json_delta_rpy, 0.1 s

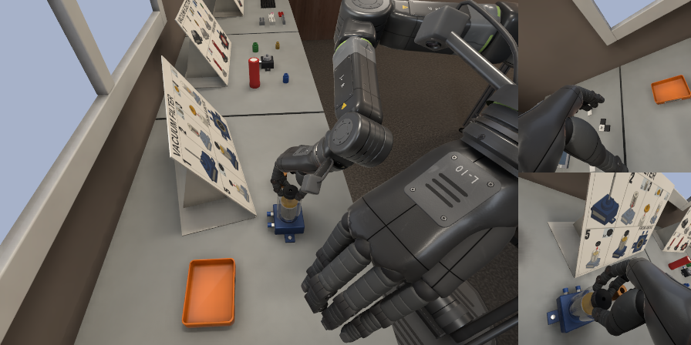R 508 -270 978, 0 0 -100, 42 -91 0, 21, tips 16 28 124, 31 63 125, 4 66 125, -10 43 56, -22 42 51. L 583 -15 1201, 0 0 -100, -100 0 0, 96, tips 15 12 123, 21 -106 124, 4 -106 125, -13 -107 122, -28 -104 102. Camera 716 47 1457, -26 -62 -74, -91 42 -3

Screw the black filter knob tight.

{"right": {"position": {"x": 0.5, "y": 0.3, "z": -0.2}, "grip": 0.07}, "left": {"position": {"x": 0.0, "y": 0.1, "z": 0.0}}}
